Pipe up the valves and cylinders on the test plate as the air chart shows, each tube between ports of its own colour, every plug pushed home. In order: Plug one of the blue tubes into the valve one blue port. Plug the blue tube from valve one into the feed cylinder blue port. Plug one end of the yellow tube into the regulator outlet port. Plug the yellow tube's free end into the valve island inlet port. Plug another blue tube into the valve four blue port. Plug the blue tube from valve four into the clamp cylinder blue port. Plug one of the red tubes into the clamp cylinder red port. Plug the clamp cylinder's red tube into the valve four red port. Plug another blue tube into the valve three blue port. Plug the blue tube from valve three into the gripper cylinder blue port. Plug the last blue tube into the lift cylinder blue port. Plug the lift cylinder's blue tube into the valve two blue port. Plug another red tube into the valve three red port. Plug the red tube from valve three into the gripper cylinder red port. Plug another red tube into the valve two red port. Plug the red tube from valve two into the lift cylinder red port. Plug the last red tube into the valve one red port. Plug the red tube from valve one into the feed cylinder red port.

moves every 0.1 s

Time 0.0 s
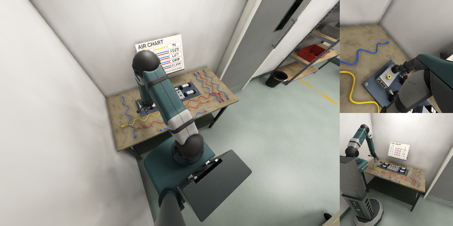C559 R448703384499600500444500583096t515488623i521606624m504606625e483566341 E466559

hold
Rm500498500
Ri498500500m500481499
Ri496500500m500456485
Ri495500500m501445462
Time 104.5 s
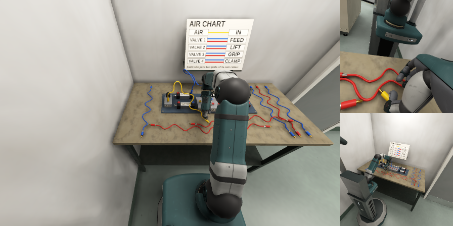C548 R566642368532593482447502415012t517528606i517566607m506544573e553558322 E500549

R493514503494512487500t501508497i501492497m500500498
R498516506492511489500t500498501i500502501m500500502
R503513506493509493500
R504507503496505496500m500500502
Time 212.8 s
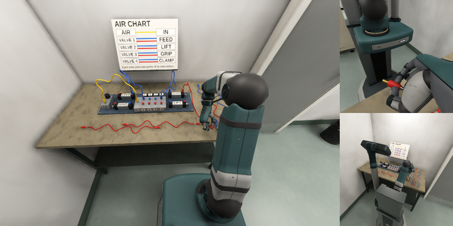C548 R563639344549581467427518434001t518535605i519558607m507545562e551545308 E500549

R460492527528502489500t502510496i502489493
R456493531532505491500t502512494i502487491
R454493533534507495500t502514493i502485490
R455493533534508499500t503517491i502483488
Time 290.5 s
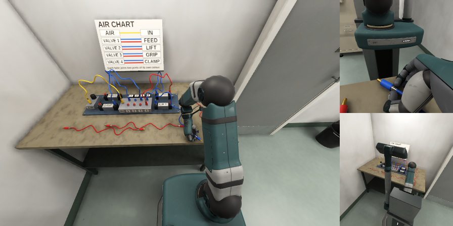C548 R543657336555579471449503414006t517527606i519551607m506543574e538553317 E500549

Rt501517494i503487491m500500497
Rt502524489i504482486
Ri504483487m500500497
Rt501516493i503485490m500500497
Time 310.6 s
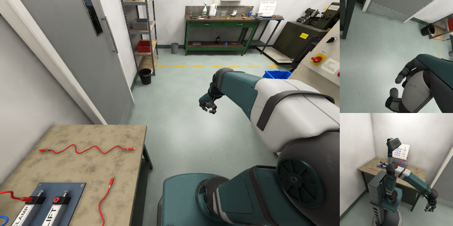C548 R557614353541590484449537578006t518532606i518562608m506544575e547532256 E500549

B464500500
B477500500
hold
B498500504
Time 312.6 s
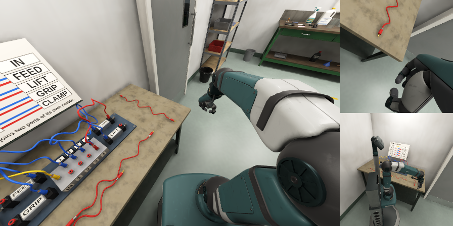C548 R557614353541590484449537578006t518532606i518562608m506544575e547532256 E500549

B500500589
B500500590
B500500590
B500500590
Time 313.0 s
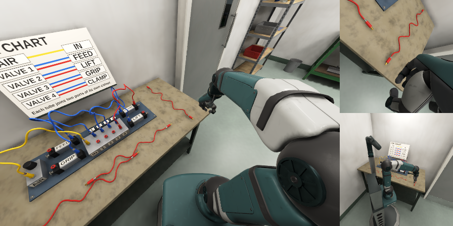C548 R557614353541590484449537578006t518532606i518562608m506544575e547532256 E500549

B500500590
B500500589
B500500587
B500500584
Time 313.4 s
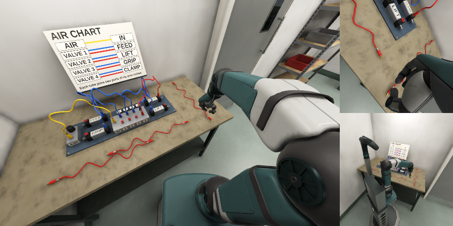C548 R557614353541590484449537578006t518532606i518562608m506544575e547532256 E500549

B500500581
B500500577
B500500574
B500500569
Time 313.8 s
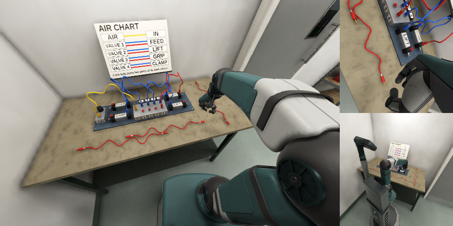C548 R557614353541590484449537578006t518532606i518562608m506544575e547532256 E500549

B500500564
B500500559
B500500554
R500500500 B500500548
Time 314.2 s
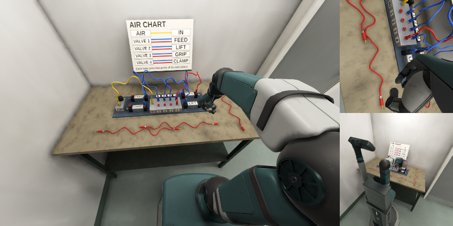C548 R557614353541590484449537578006t518532606i518562608m506544575e547532256 E500549

R501500500 B500500541
B500500535
B500500528
B500500521
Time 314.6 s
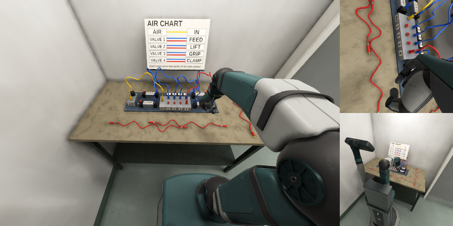C548 R557614353541590484449537578006t518532606i518562608m506544575e547532256 E500549

B500500514
R501500500 B500500507
hold
hold
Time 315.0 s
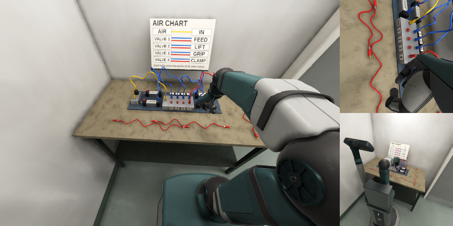C548 R557614353541590484449537578006t518532606i518562608m506544575e547532256 E500549

R510504499496497498500t500497500i500502500
R522509498491493497500t499494501i499505500
R535514497485488496500
R545518495482485497500t500497500
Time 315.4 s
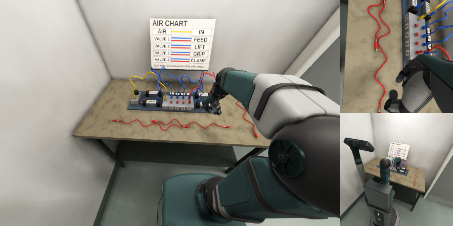C548 R563616352545587479446545571011t517529607i518565608m506544575e547531262 E500549

R551520494480483499500
R554521494480482502500
R556521494480482506500
R556521494481482509500
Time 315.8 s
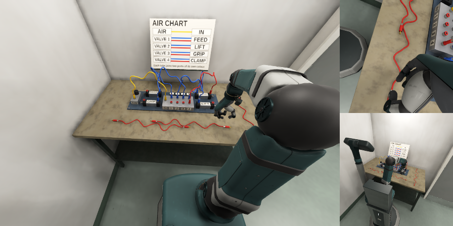C548 R583624349551580468432560541014t517527606i517567608m506544575e554534281 E500549

R555520494483482512500
R554519495484482515500
R553518496485482519500
R553518497487483521500
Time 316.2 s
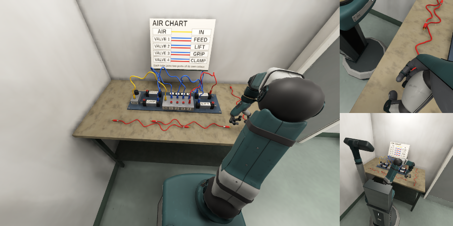C548 R610633346543581461413548503014t517527606i517567608m506544575e570544299 E500549

R552518498489485523500
R550519498491486524500
R544520499494488523500
R536520499496491520500
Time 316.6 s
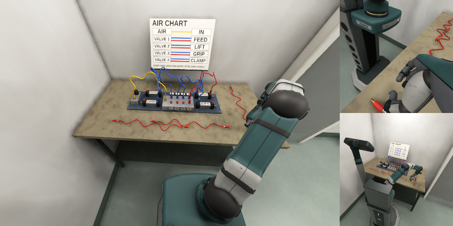C548 R630641343523587457403516481014t517527606i517567608m506544575e590563311 E500549

R523520499497495513500
R512519499498498507500
R503512500
hold
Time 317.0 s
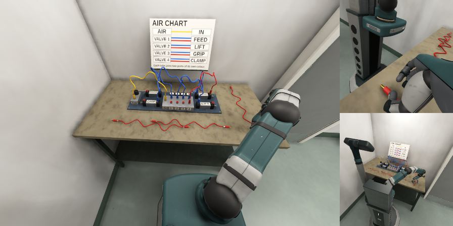C548 R637648342513588455403502476014t517527606i517567608m506544575e599575315 E500549

R499500501500500500500
hold
R500500501
R500501500
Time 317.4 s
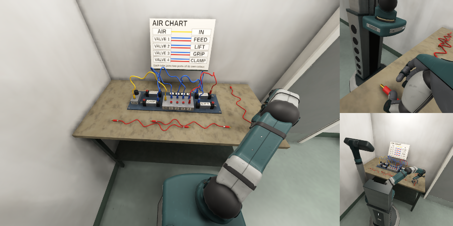C548 R637648343513588455403502476014t517527606i517567608m506544575e598575315 E500549

R500507499
R501514497
R501518496
R500518496500501499500
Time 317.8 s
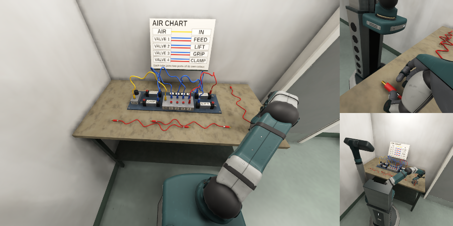C548 R637652342513588455403502476014t517527606i517567608m506544575e599576315 E500549

R500514497
R500510498
R501505499
hold
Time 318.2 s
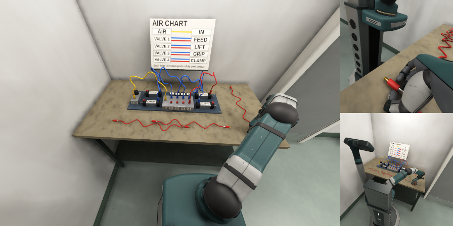C548 R637657341513588455403502477013t517527606i517567607m506544575e600577315 E500549

hold
hold
Rt500505500i500496501
hold
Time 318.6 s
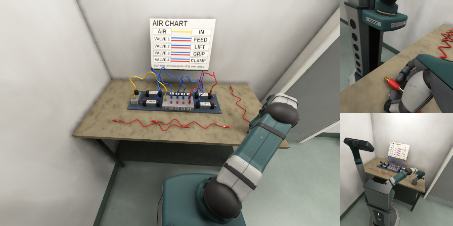C548 R637657341512588455403502477013t517528606i517567607m506544575e600577315 E500549

Ri500496501
Rt500502500i500495500
hold
Rt500501500i500495501
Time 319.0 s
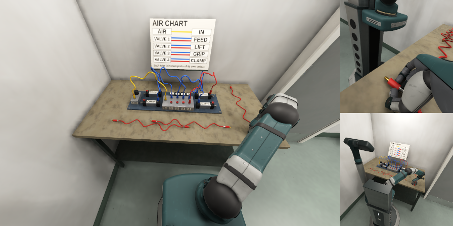C548 R637657341513588455403502477005t518532606i518561607m506544575e600577315 E500549

Rt500502500i500496501
Ri500500501
Rt501506496i501494496m500500498
Rt502514491i503486491m500500497
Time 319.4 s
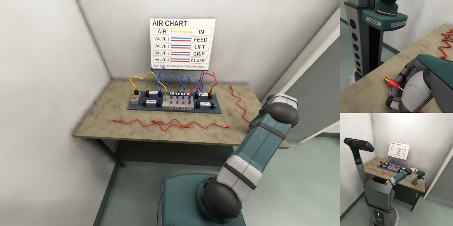C548 R637657341513588455403502477002t518534605i518559607m506544574e600577315 E500549

Rt502520487i504481487m500500497
Rt502518490m500500497
Rt503519490i504481488m500500497
R499501500500500500500m500500497
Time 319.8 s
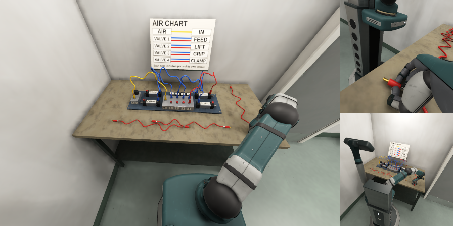C548 R637657341513588455403502477000t517536604i519558606m506544570e600577315 E500549

Ri504480488m500500497
Rm500500497
R500500501
R500494501i504481487m500500497
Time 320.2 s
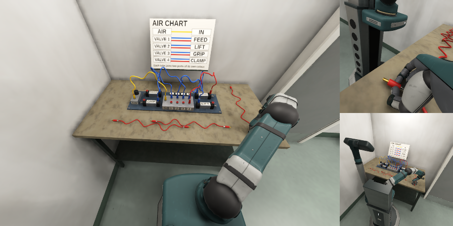C548 R637657341513588455403502477000t517536605i518558607m506544566e600577315 E500549

R500486500
R499478500t503515491i504483489m500500497
R499475500t502511494i502487492m500500497
R500478500t502507496i502490494
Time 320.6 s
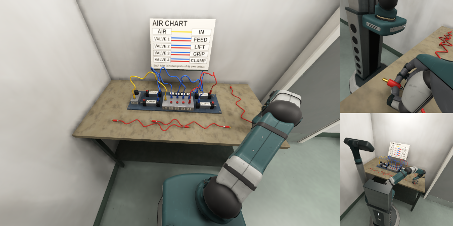C548 R637649341513588455403503477000t517536605i519558607m506544563e599574314 E500549

R500483500t502507497i501491495m500501499
R500491500
hold
hold
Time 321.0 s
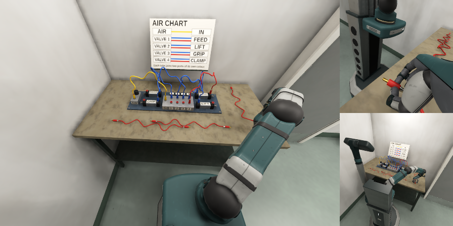C548 R637645341513588455403502477001t518535606i518557607m506545562e598572313 E500549

hold
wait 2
R499500500
hold
hold
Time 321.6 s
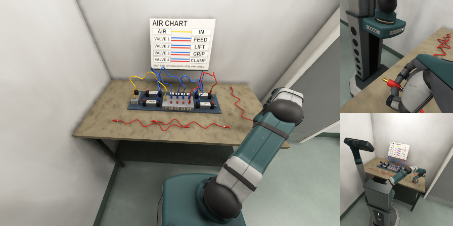C548 R637645341513588455403502477001t518535606i518557607m506545562e598572313 E500549

hold
R500488498501501499500
R500475494501502498500
R498462486502504495500
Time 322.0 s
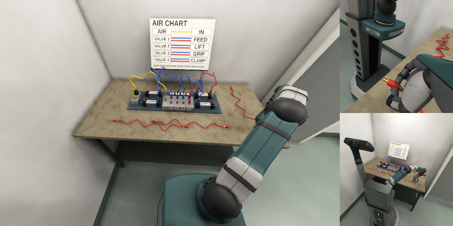C548 R637638339514589456402505479001t518535606i518557607m506545562e597569312 E500549

R497456478504507492500
R495452471505509489500
R494451467506511487500t501509496i502490494
R493451467506512487500t502512494i503488492
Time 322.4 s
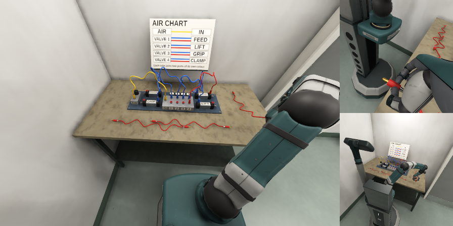C548 R635621329522589460402519491001t518535606i518557607m506545562e588551298 E500549

R493452466506512487500t502514493i503486491
R493452466506512487500t503516491i504484489
R493452466507512487500t503518490i504483488
R494452467507513487500t503520489i504481486
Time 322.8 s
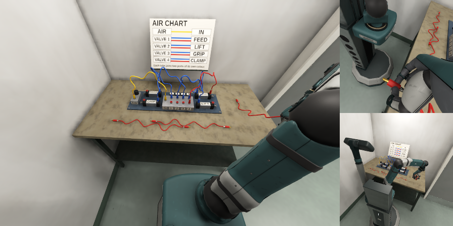C548 R633599314533587464409540513001t518535605i519557607m506545562e573538281 E500549

R494452467506513488500
R495453467506514488500t504521489i505480486
R495453467506514487500
R494452468506514487500
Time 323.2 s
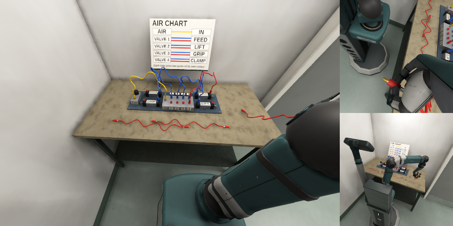C548 R632582301541584465420552531000t518536605i518557607m506545562e559533268 E500549

R492452470506514488500
R488454476505512489500
R483456482504509491500
R476459492503503494500
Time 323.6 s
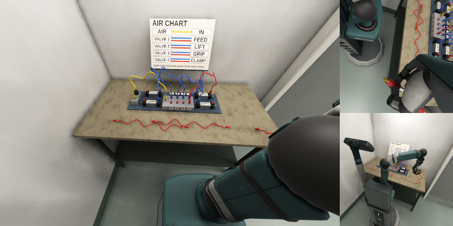C548 R626561290549580464437561549000t518536605i518557607m506545562e547531261 E500549

R471465501502498496500t504519490i505480486
R468473511501494498500t504519489
R466480520500492500500t504520488i505479484
R464490531500491500500
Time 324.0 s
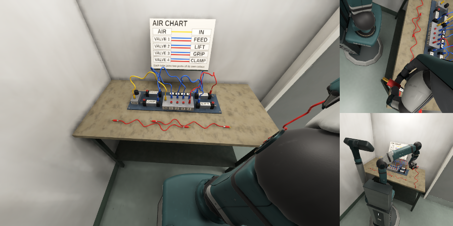C548 R613550296553579470434561544000t518536606i519557607m506545562e541532257 E500549

R463500539501491500500
R463509543502492499500
R463513544502493499500
R463517545503493499500
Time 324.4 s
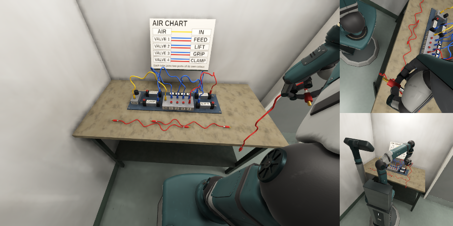C548 R598553313557579478431561538000t518536606i519557607m506545562e540532253 E500549

R463520545505493498500
R463522544506494498500
R462523544507494498500
R461524544508494499500
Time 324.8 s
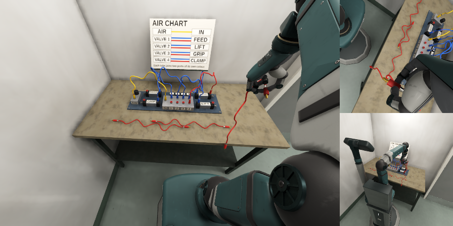C548 R584562330561579489429560537000t518536606i519557607m506545562e543532251 E500549

R460524543509495499500
R459525541511495500500
R459526540512494500500
R459527539512494501500
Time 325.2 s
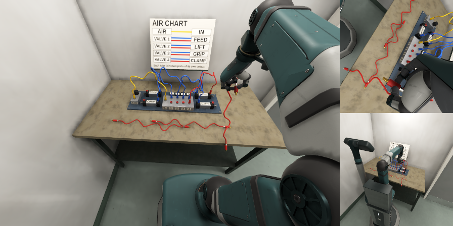C548 R572570345561579502427556540000t518536605i519557607m506545562e545532250 E500549

R459528539513495501500
R460529539515495502500
R460530538516495502500
R461531536516495503500
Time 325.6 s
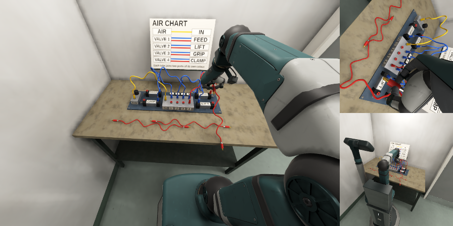C548 R558581361559578521423546544000t518536606i519557607m506545562e547532252 E500549

R461532536517495503500
R463534535518495503500
R464536535519494504500
R466538535519495504500
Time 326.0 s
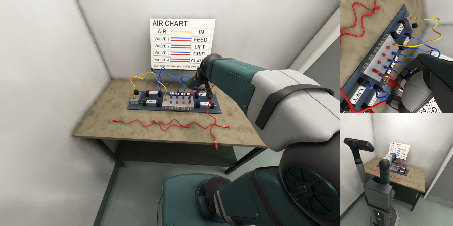C548 R542596378553572545418530549000t518536606i519557607m506545562e548532256 E500549

R468540535520495504500
R472542534521495504500
R475544533522495503500
R481543532521496502500
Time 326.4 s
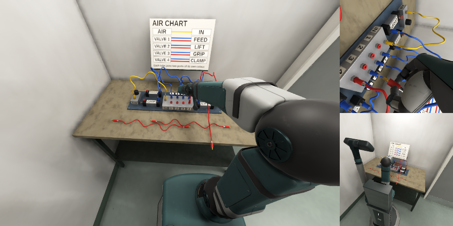C548 R532612393547558566414512550000t519536606i519557607m506545562e546532268 E500549

R486541529518497502500
R492537525515499502500t503520489
R496531521512499501500
R501525516508500500500
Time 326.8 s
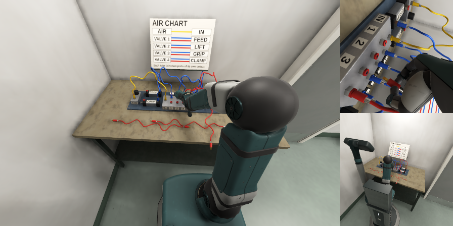C548 R530625403545546577414501550000t519536606i519557607m506545562e543535286 E500549

R503519512504501500500
R503510507
R501504503501500500500
hold
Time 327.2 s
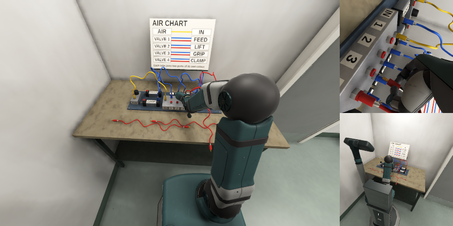C548 R531629406546544577414499551000t519536606i519557607m506545562e542538293 E500549

Rt502516492i504482486
Rt501512495i503485489m500501499
Rt501508498i503488492
Rt501508498
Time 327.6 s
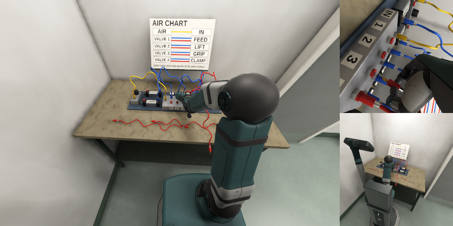C548 R531629406546544578414499551002t518535607i518557608m506546561e542538293 E500549

hold
hold
Rt501510495i502489492m500499501
hold
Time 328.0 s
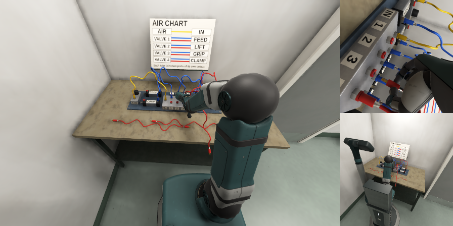C548 R531629406546544578414499551002t518534607i524556608m506545562e542538293 E500549

hold
hold
hold
Rt504509497i494490492
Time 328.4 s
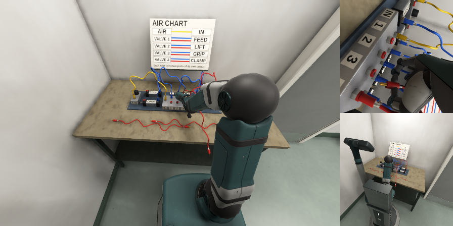C548 R531629406546544578414499551000t516535606i527555607m506545562e542538293 E500549

Rt505510496i495488491
Rt505509496i495489492
hold
Ri501489493
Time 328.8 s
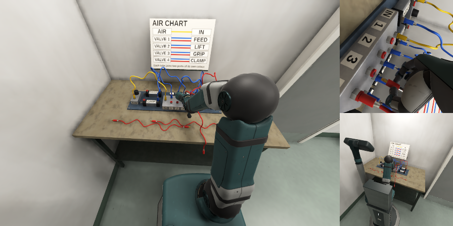C548 R531629406546544578414499551002t519534607i522557607m506545562e542538293 E500549

Ri500489492
R499501499501500501500
R497504497504501506500
R496506495505502509500
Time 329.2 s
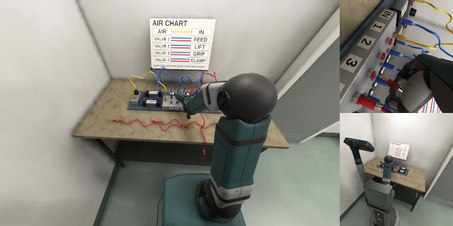C548 R530630405544543579415493552002t520534607i519557607m506545562e542538294 E500549

hold
Rt502513494i502487491
Rt502515493i503486490
Rt501510496i502490493
